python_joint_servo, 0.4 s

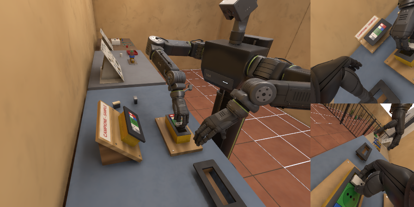R joints 98 16 -107 101 84 -39 16, 458 99 94, 2 -2 -100, 30 95 -2, 16, tips 13 24 105, 20 53 105, 6 53 105, -8 36 47, -18 35 43. L joints 116 74 -113 116 -96 53 -159, 500 281 172, 0 0 -100, -91 41 0, 81, tips 13 10 103, 18 -89 104, 3 -90 105, -11 -90 102, -24 -88 86. Torso joints 696. Base. Camera 888 514 539, -49 -71 -51, -84 54 4
right.servo_j([1.713, 0.285, -1.866, 1.760, 1.470, -0.685, 0.274])
right.gripper.move(0.016)
right.move_thumb(0.013, 0.024, 0.105)
right.move_index(0.020, 0.053, 0.105)
right.move_middle(0.006, 0.053, 0.105)
right.move_ring(-0.008, 0.036, 0.047)
right.move_little(-0.018, 0.035, 0.043)
left.servo_j([2.019, 1.295, -1.971, 2.029, -1.667, 0.933, -2.780])
left.gripper.move(0.081)
left.move_thumb(0.013, 0.010, 0.103)
left.move_index(0.018, -0.089, 0.104)
left.move_middle(0.003, -0.090, 0.105)
left.move_ring(-0.011, -0.090, 0.102)
left.move_little(-0.024, -0.088, 0.086)
torso.move(0.696)
base.move(0.000, 0.000, 0.000)

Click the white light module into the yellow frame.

right.servo_j([1.698, 0.287, -1.866, 1.753, 1.469, -0.673, 0.266])
right.gripper.move(0.001)
right.move_thumb(0.014, 0.042, 0.099)
right.move_index(0.019, 0.044, 0.102)
right.move_middle(0.005, 0.042, 0.100)
left.servo_j([2.018, 1.293, -1.972, 2.027, -1.666, 0.931, -2.780])
